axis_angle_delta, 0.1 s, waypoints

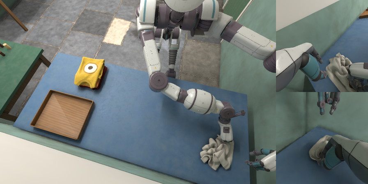R 789 423 20, 7 31 -95, 100 -7 5, 0, tips 23 47 152, 25 69 153, 9 56 78. L 914 463 186, -3 -17 -99, -79 61 -8, 20, tips 21 -30 153, 22 -86 155, 9 -54 93. Base. Camera 952 -145 1053, -39 -6 -92, -11 99 -2

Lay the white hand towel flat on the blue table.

right position: -0.1 0.0 0.7; rotation: -0.30 0.95 -0.10 0.4; thumb: 0.1 1.9 -0.7; index: 0.3 -1.9 -0.8; middle: 0.0 0.0 0.0
left position: -0.1 0.0 -0.1; rotation: -0.57 0.74 0.35 0.4; gripper: 2.0; thumb: 0.0 0.0 0.0; index: -0.1 0.0 0.0; middle: 0.0 0.0 -0.1
base: 0.0 0.0 0.0
